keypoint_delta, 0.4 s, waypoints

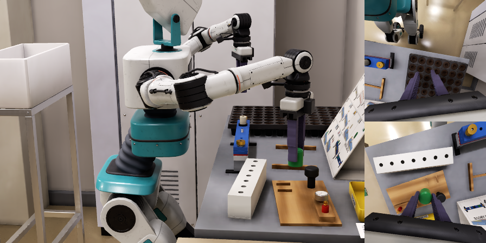R 299 491 1484, 1 100 0, 52 -1 85, 39. L 221 444 2181, 0 100 0, -17 0 98, 38. Base. Camera 615, -1 25 97, 100 3 0

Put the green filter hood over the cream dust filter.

R470484637529500531471500470 L500500500501500500501500500 B500500500
